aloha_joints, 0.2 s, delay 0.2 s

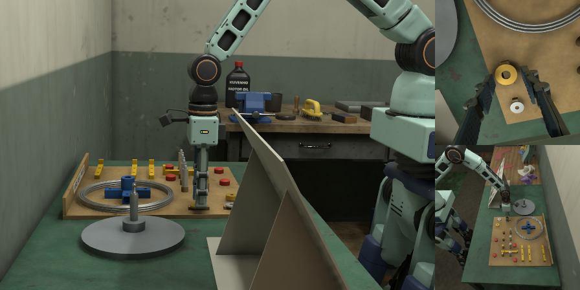R joints -2 48 2 98 -2 34 4, 543 32 896, 0 0 -100, 2 -100 0, 49. Torso joints 454. Base. Camera 640 1147 1249, -12 -97 -21, -99 11 4
[-0.034, 0.832, 0.036, 1.714, -0.042, 0.593, 0.071, 0.35, 0.454, 0.000, 0.000, 0.000]

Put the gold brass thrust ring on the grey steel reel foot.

[-0.040, 0.842, 0.034, 1.710, -0.042, 0.588, 0.076, 0.38, 0.455, 0.000, 0.000, 0.000]
